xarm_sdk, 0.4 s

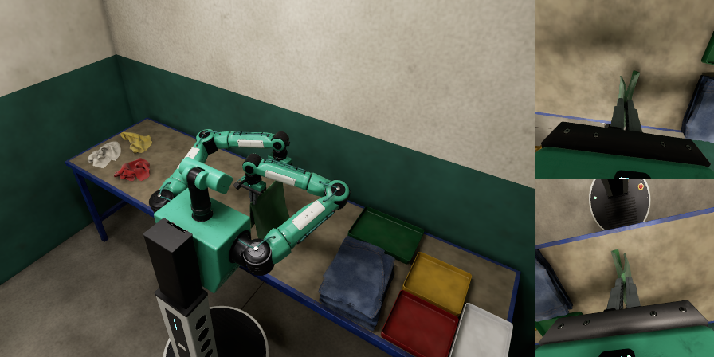R 360 -16 324, -1 -1 -100, 1 100 -1, 7. L 575 -17 324, 0 -1 -100, -1 -100 1, 4. Base. Camera -639 -777 1470, 64 44 -63, 56 -83 0
right.set_servo_cartesian([359.6, -16.2, 323.8, -179.7, -0.3, 179.3])
right.set_gripper_position(51)
left.set_servo_cartesian([574.7, -17.2, 324.4, 179.6, -0.1, -0.9])
left.set_gripper_position(33)
base.move(0.0, 0.0, 0.0)

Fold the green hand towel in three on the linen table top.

right.set_servo_cartesian([360.3, 17.8, 298.7, -179.9, -0.2, 179.3])
right.set_gripper_position(60)
left.set_servo_cartesian([576.1, 15.4, 298.4, 179.9, 0.0, -0.9])
left.set_gripper_position(0)
base.move(0.1, -0.2, 0.0)
